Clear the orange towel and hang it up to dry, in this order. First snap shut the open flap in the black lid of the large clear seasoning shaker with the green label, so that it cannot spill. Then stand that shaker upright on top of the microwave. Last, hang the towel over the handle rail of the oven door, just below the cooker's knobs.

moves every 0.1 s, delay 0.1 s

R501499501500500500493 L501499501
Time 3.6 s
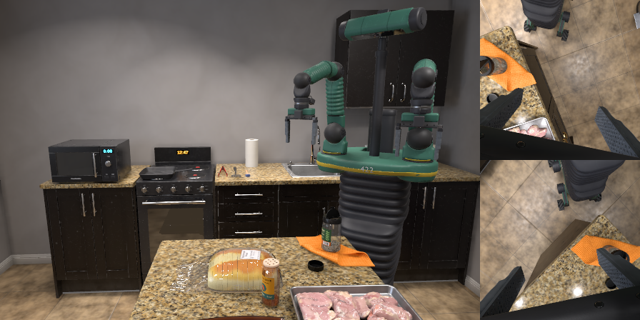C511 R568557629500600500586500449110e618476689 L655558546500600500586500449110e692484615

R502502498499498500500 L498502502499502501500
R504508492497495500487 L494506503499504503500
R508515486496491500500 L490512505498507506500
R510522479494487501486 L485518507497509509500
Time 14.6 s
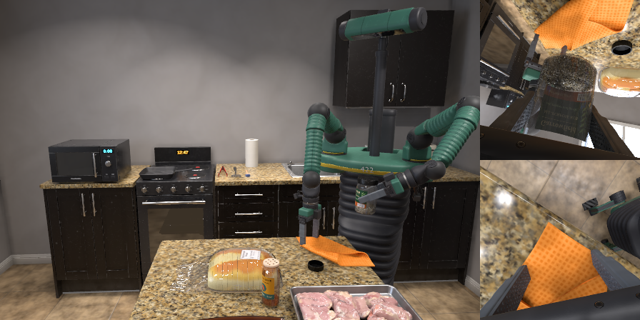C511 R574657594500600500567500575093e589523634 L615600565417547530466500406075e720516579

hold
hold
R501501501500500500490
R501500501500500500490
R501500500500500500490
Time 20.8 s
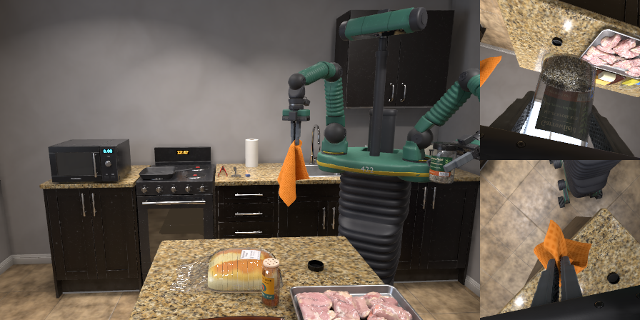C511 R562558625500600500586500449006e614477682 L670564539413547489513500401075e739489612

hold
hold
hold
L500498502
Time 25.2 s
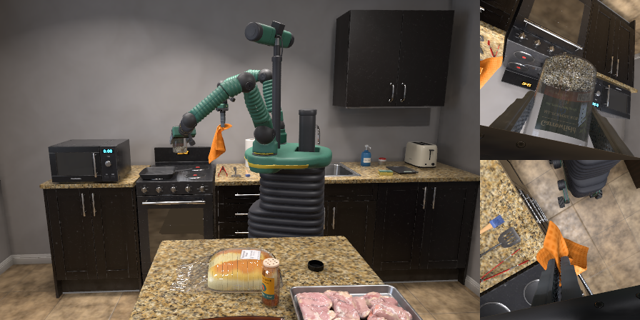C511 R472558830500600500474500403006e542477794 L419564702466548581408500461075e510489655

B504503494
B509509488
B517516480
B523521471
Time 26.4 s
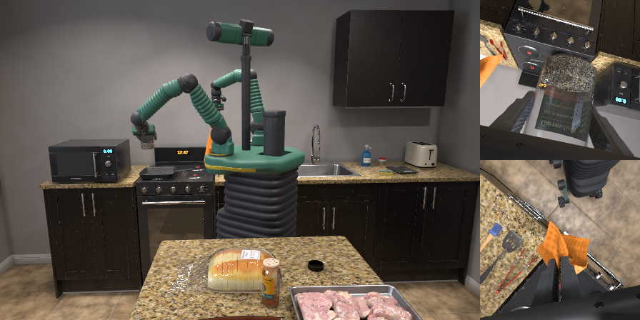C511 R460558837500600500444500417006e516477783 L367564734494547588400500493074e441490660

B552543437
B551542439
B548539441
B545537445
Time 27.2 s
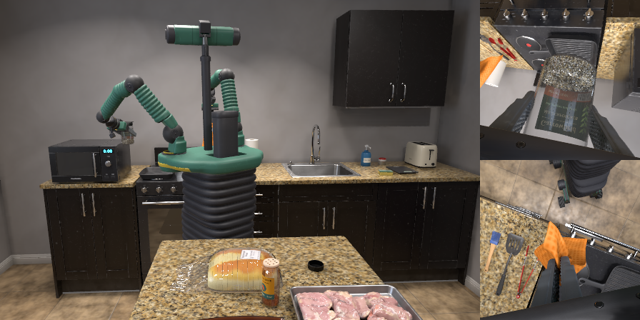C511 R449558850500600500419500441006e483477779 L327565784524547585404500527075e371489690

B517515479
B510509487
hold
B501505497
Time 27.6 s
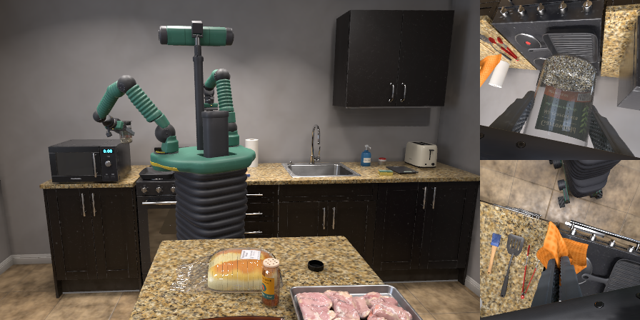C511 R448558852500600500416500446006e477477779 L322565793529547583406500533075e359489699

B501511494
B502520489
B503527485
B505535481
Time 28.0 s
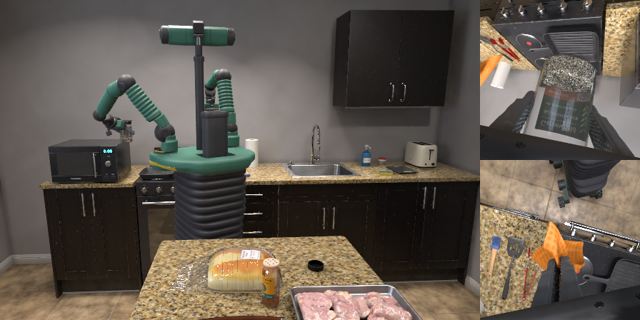C511 R449558850499600500415499448006e474477777 L322563794530548582406499535075e354489698

L492501495501500499500 B506541477
B507547474
B508552471
B509557467
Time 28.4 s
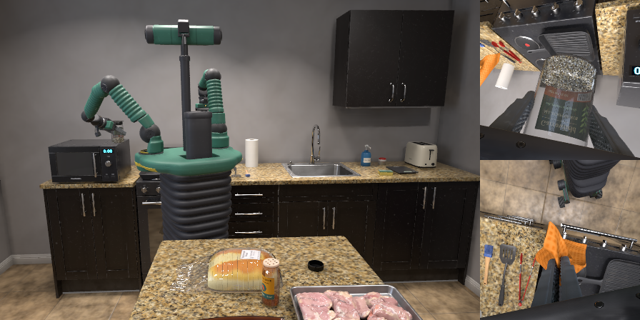C511 R438558841500600500411500454006e461477768 L307564795537547580409500542074e335490697

B510561465
B511564464
B511566462
B511568461
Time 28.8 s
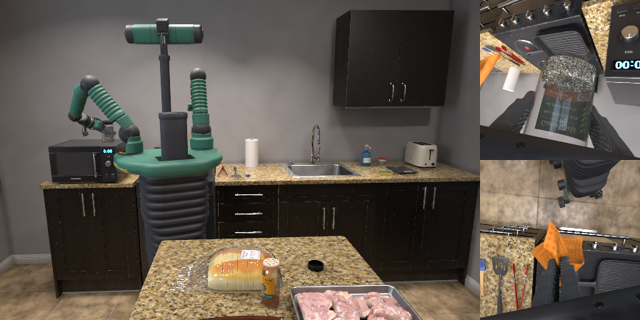C511 R426558831500600500407500464006e440477756 L291564800546547576414500552074e308490700

B511569461
B511568461
B511566462
B511565463
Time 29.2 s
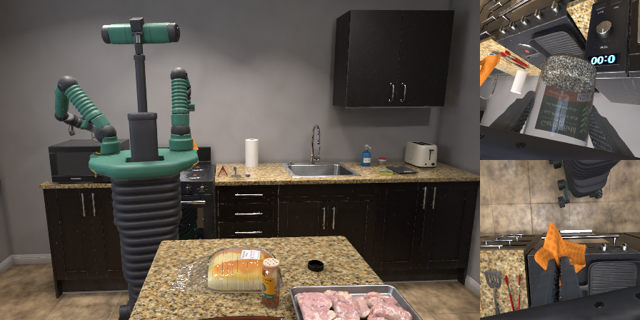C511 R409558821500600500403500476006e416477746 L272564807555547570421500562074e278490705

B510562465
B509558468
B508553470
B508548473
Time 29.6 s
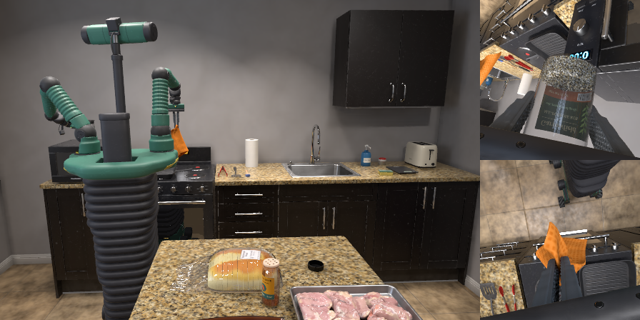C511 R394558815500600500401500486006e392477739 L256565815562547563428500570074e251490714

B507541476
B505535480
B504528484
B503521488
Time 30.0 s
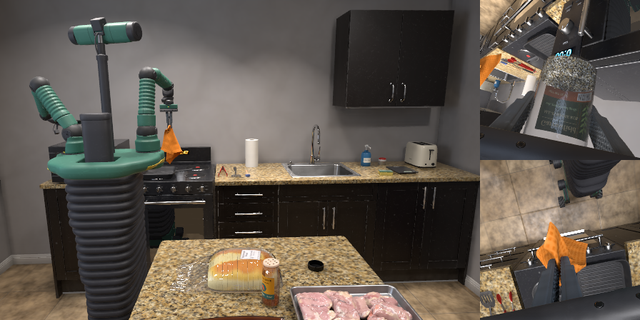C511 R385558812500600500400500493006e376477736 L246565821566547559433500574074e234489721

B502513492
B501506497
hold
hold
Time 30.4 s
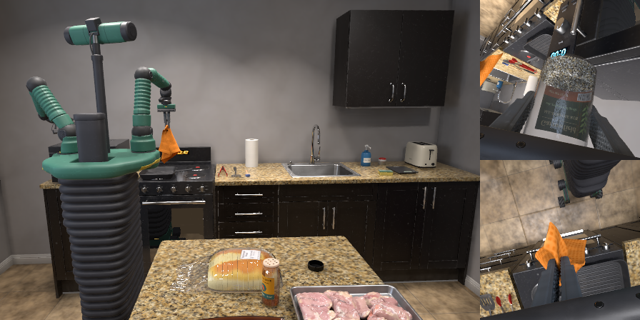C511 R382558811500600500400500495006e371477735 L244564823567547558435500576074e228489724

hold
hold
hold
hold
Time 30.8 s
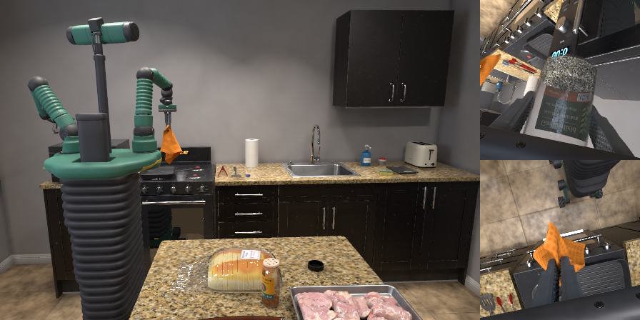C511 R383558811500600500400500495006e371477735 L245564823567547558435500576074e228489724

hold
hold
hold
hold
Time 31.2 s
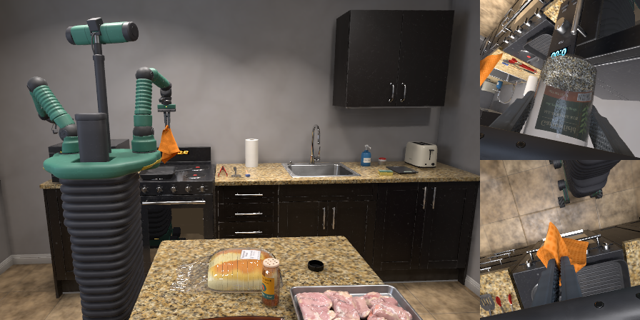C511 R382558811500600500400500495006e371477735 L244564823567547558435500576074e227490724

hold
hold
hold
R504503503 L501499508
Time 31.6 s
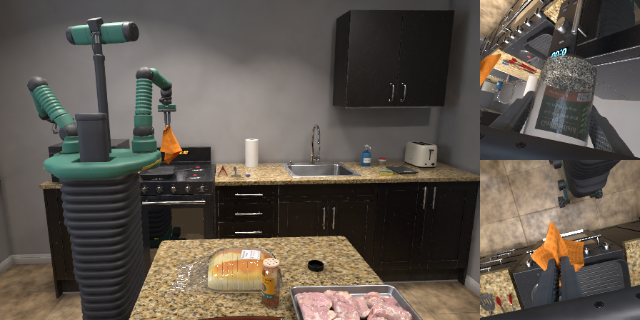C511 R382558811500600500400500495006e371477735 L245564823567547558435500576074e227490724

R506508507 L501500519
R507511510 L500501532
R507511510 L499501541
R506510510 L498502546
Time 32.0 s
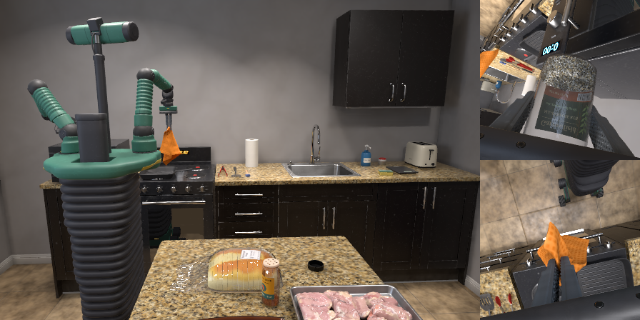C511 R384562814500600500400500495006e371478738 L244565833568547557435500576074e224493729

R506509509 L498502547
R507509508 L498501548
R507509508 L499501548
R507510508 L499501545
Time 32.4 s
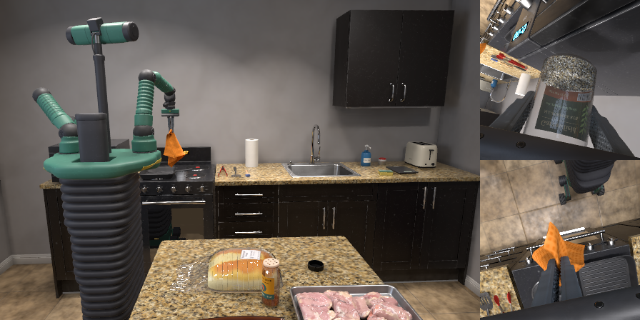C511 R387566819500600500400500495006e371480744 L243567854568547557435501576074e220504744

R507510508 L499502541
R507510509 L500503531
R507509509 L500504521
R507509508 L500505512
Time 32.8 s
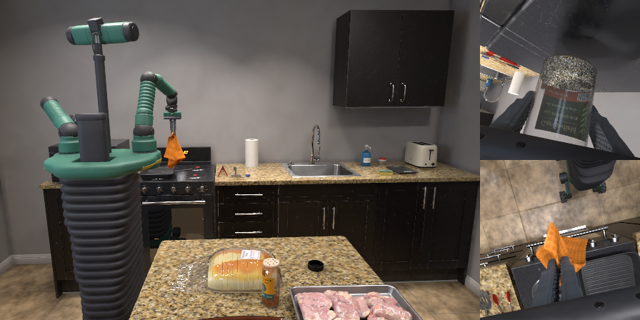C511 R389571824500600499400500495006e372482749 L243570871567547557435501576075e221515758

R506509507501500500500 L501506506
R506509507 L501508502
R506510508 L501509500
R506509509 L501510499
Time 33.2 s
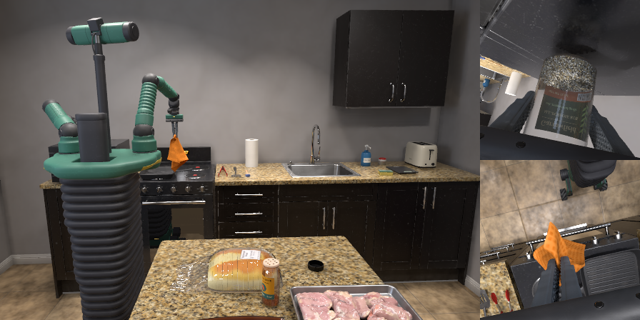C511 R391576828500600500400500495006e373484754 L242574874567547558435500576075e221520762

R506508507 L501509499
R504505503 L501505498
L501500497500500500536
R501498499
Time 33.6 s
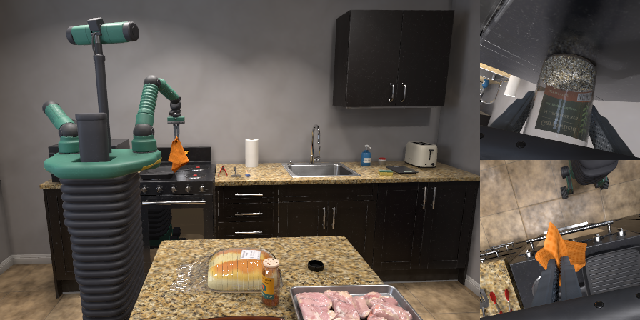C511 R393579831500600500400500495006e374487758 L242577874567547558435500576076e221522763

hold
L501498499
hold
hold
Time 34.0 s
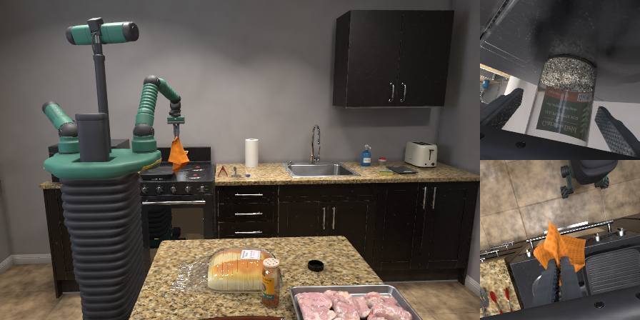C511 R393579831500600500400500495006e374487758 L242577874567547558435500576110e221522763

hold
hold
hold
hold
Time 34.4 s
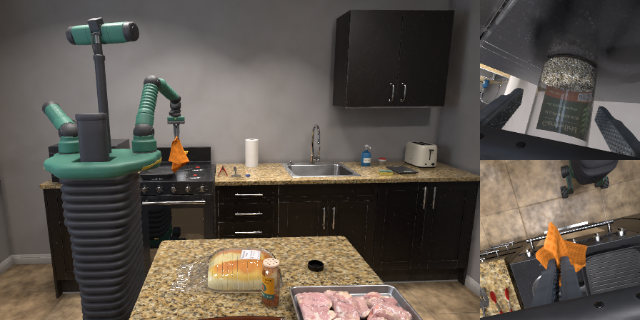C511 R393579831500600500400500495006e374487758 L242577874567547558435500576110e221522763

hold
hold
hold
hold
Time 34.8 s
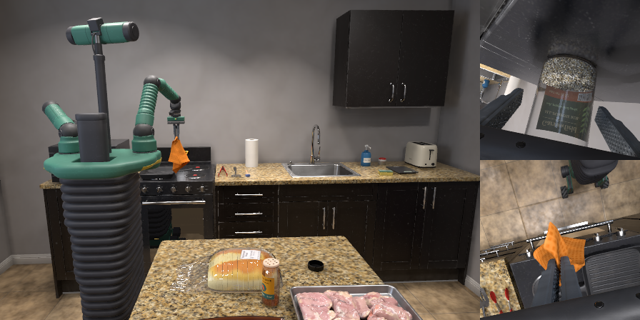C511 R393579831500600500400500495006e374487758 L242577874567547558435500576110e221522763

L493495492
L485492485
L477489477
L474487472
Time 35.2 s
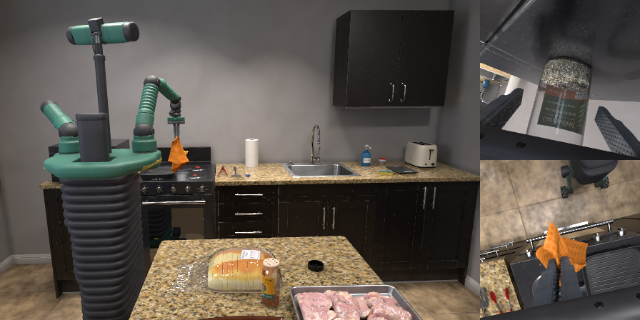C511 R393579831500600500400500495006e374487758 L238576870567547558435500576110e219521761

L476487466500501501500
L482490461499503502500
L492494455497506504500
L502498449496508506500
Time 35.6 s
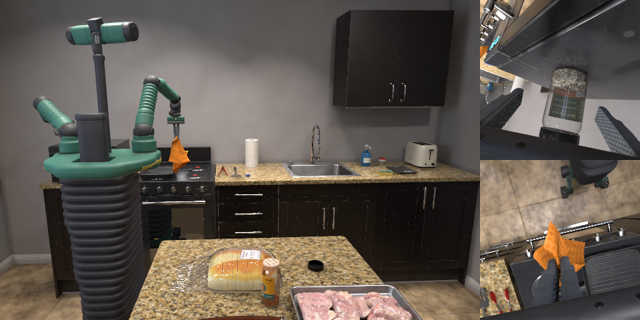C511 R393579831500600500400500495006e374487758 L228572855567549556436499577110e215515751

L509500446496509507500
L512500445495509507500e512472479
L511501445495509507500e515474481
L511501445495510506500
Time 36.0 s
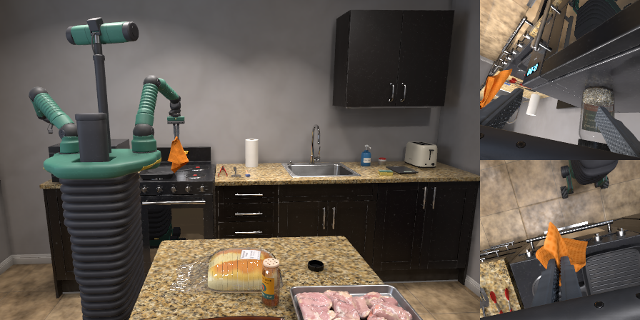C511 R393579831500600500400500495006e374487758 L231572833568558545445498584110e218503740

L511501446495510506500
L510500447495510507500
L509501450496509506500
L509500455496508505500
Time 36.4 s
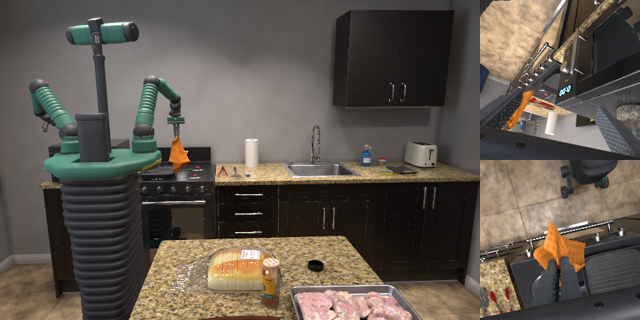C511 R393579831500600500400500495006e374487758 L235573811566567533457499590110e226492730

L507500465497506504500
L505500476497505503500
L503499487498503502500
L502499495
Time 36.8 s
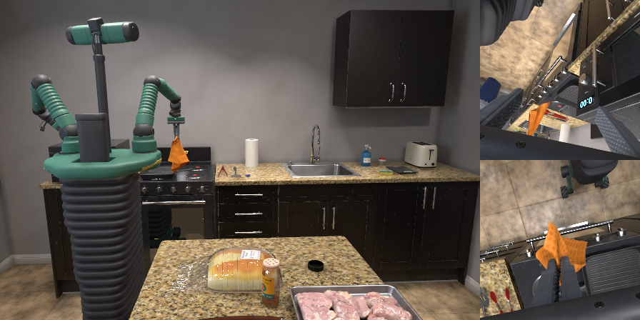C511 R393579830500600500400500495006e374487758 L237574798565572526463500593110e232487725

hold
hold
hold
hold
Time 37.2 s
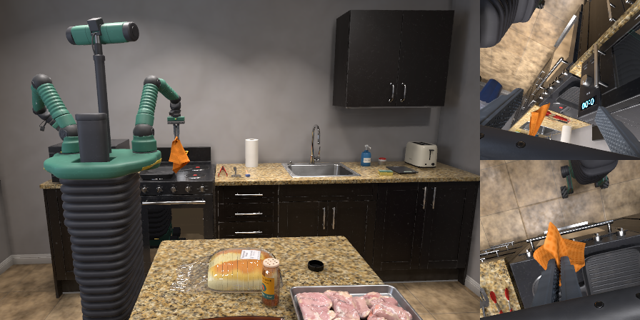C511 R393579831500600500400500495006e374487758 L237574797565572525464500593110e233486725

hold
hold
hold
hold
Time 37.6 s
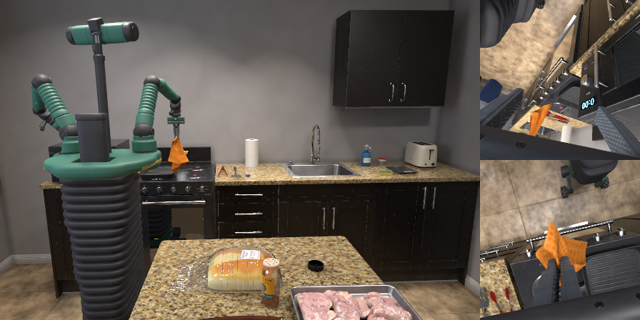C511 R393579831500600500400500495006e374487758 L237574797565572525464500593110e233486725

hold
hold
hold
hold
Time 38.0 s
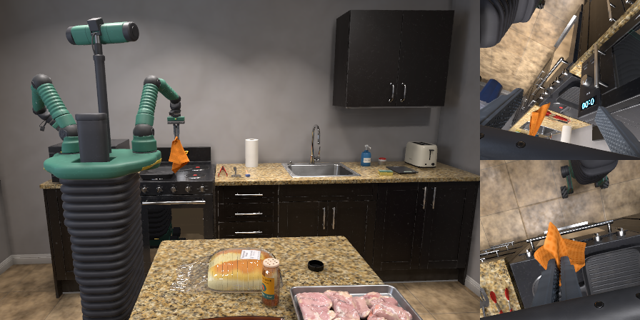C511 R393579831500600500400500495006e374487758 L237574797565572525464500593110e233486725

hold
R505505495
R509512492
R511515491
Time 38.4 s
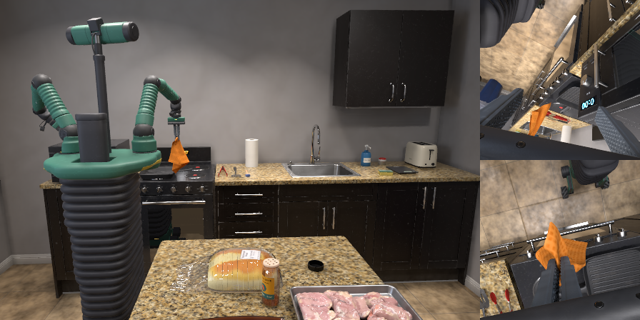C511 R394581830500600500400500495006e374487758 L237574797565572525464500593110e233486725

R511515490 L501498499
R511514490
R510514490
R509515491
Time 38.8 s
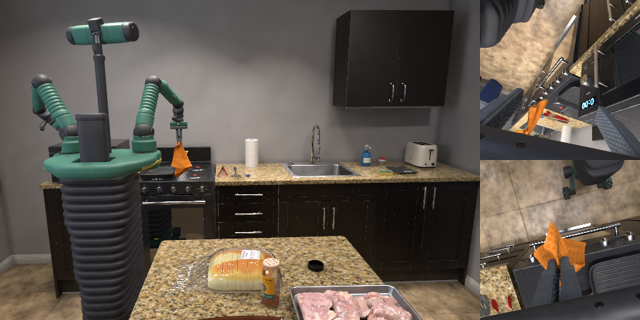C511 R398588826500600500400500495006e376487758 L237574798565572525464500593110e233486725

R509517492
R508518493
R507520494
R505523496
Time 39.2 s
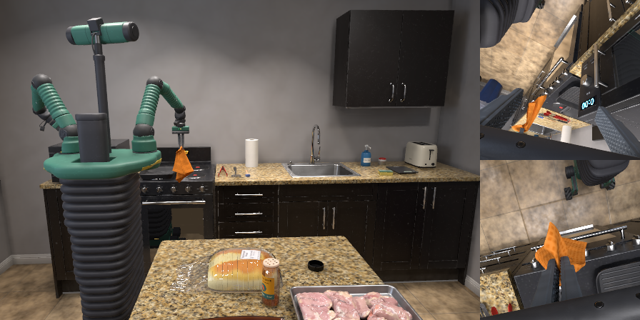C511 R402596823500600500400500495006e377488759 L237574797565572525464500593110e233486725

R503525497
R501525498
R500525499
R500522499
